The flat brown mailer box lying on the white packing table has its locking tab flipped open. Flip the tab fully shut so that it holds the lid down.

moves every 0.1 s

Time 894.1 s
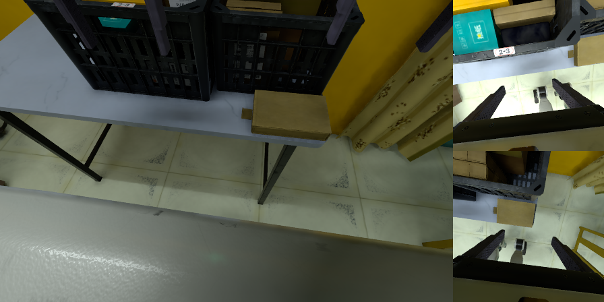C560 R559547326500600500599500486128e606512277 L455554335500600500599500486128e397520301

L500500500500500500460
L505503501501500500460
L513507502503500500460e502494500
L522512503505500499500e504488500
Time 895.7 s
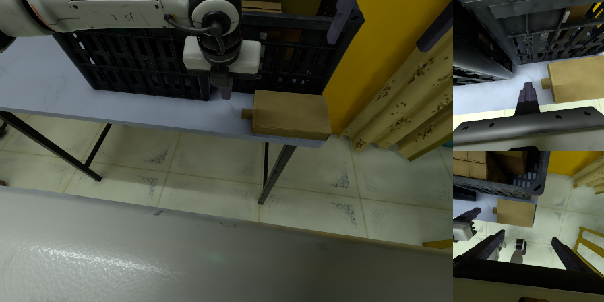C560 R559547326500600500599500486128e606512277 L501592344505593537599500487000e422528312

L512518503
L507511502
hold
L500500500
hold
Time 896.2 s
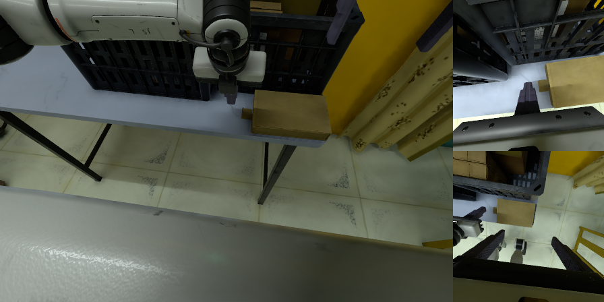C560 R559547326500600500599500486128e606512277 L503596344505593537599500487000e425531313

hold
L501503500
L503508501
L505513501
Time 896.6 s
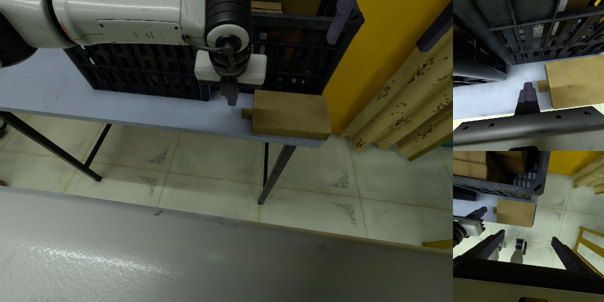C560 R559547326500600500599500486128e606512277 L504599345505593537599500487000e426531313

L507516501
L507516501501501500500
L505513500
L504509500500500500500
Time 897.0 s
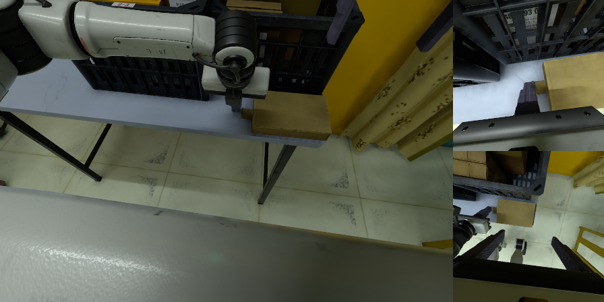C560 R559547326500600500599500486128e606512277 L507605345505593537599500486000e429535313

L504507500
L504505499
L505502499
L505500499
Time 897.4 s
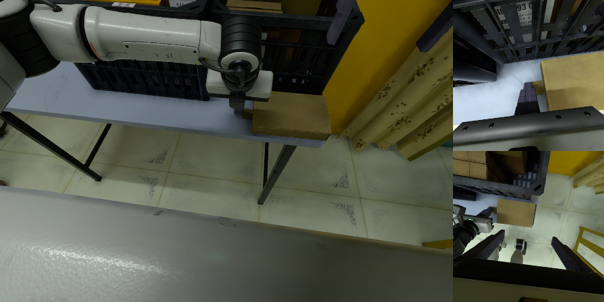C560 R559547326500600500599500486128e606512277 L508606345505593537599500487000e431536314

L504499500
L504497500
L504494500
L504492499
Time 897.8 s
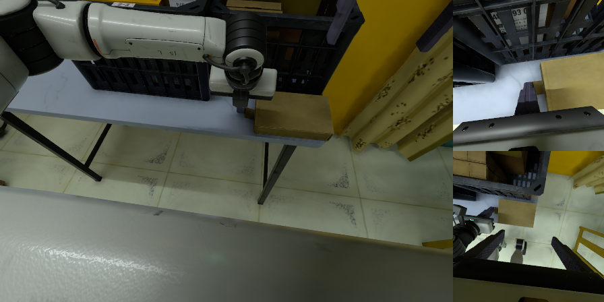C560 R559547326500600500599500486128e606512277 L510605345505593537599500487000e432535314

L504492499
L505493499
L506493499
L508494499
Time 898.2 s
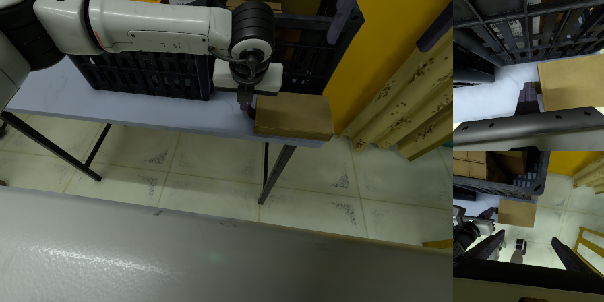C560 R559547326500600500599500486128e606512277 L512601344505593537599500487000e434534314

L509496499
L509498499
L509500499
L509501499
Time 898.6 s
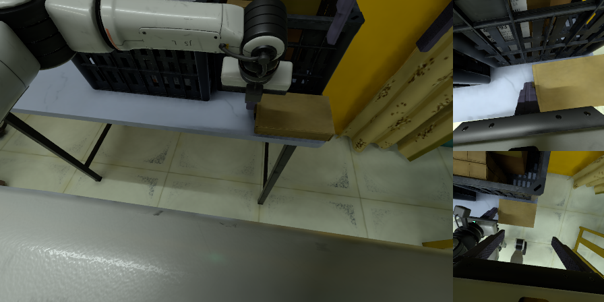C560 R559547326500600500599500486128e606512277 L517601344505593537599500487000e438533314

L508501499
hold
L500500500
L495499501
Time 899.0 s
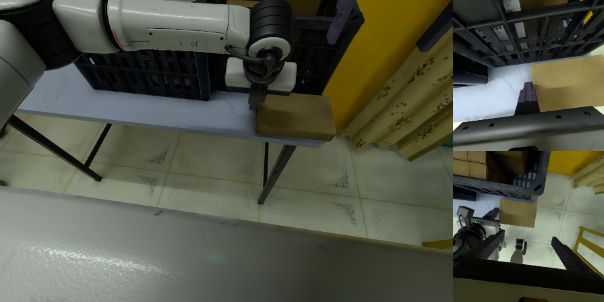C560 R559547326500600500599500486128e606512277 L518601343505593537599500487000e440533314

L489497502
L486494502
L486493502
L490494501
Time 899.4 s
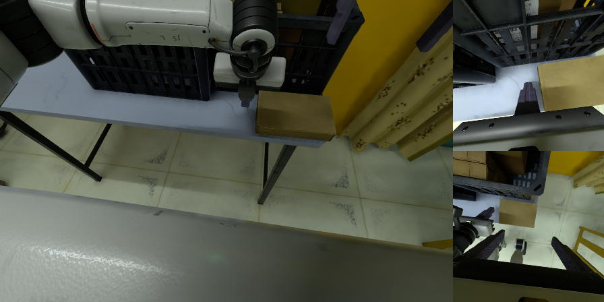C560 R559547326500600500599500486128e606512277 L512598344505593537599500486000e434532314

L495497501
hold
hold
L498488497500500500540
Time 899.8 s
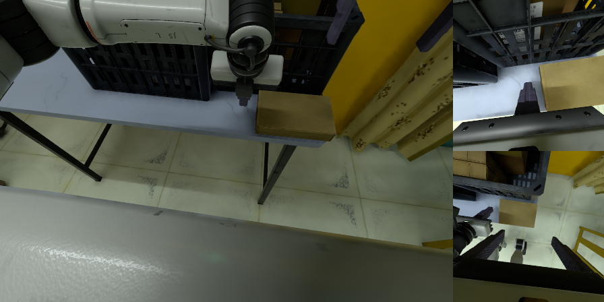C560 R559547326500600500599500486128e606512277 L511597344505593537599500487000e433532314

L495475493500500500540
L493465489500500500540
L493460486500500501540
L494462485500500501540
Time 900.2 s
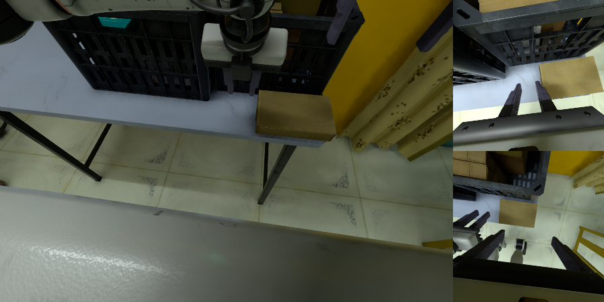C560 R559547326500600500599500486128e606512277 L509581339505592538599500486049e430524313

L495468486500500500540
L496475489499500500540
L497482492499500500540
L499491496500500500532
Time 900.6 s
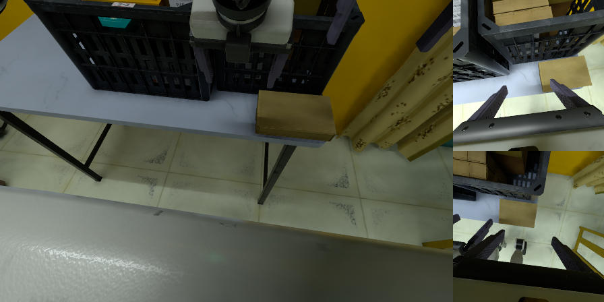C560 R559547326500600500599500486128e606512277 L507571335505593537599500486126e429518312

hold
L500500500
hold
hold
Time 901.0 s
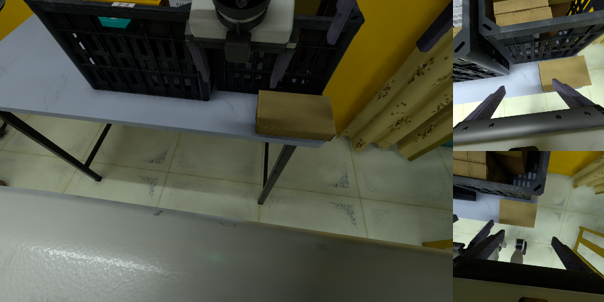C560 R559547326500600500599500486128e606512277 L507571334505593537599500486128e429518312

hold
hold
hold
hold
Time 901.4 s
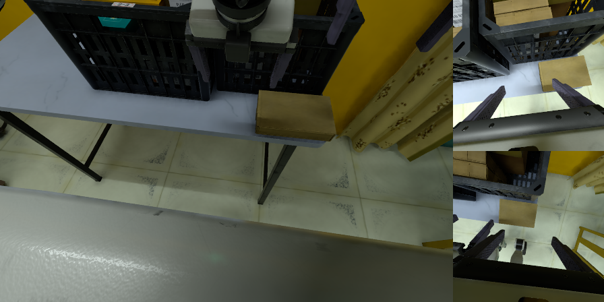C560 R559547326500600500599500486128e606512277 L507571334505593537599500486128e429518312

done
